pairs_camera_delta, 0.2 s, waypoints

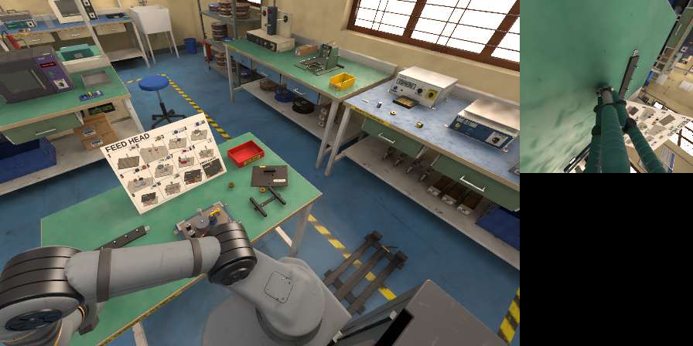R -509 341 699, -29 2 96, -93 -22 -28, 17. Base. Camera 762, 0 -69 -72

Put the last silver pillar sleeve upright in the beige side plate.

position x=+0 y=-3 z=-3 rotation rx=+0.1 ry=+0.0 rz=+0.1 grip=-10 | base forward=+0 left=+0 turn_left=+0.0
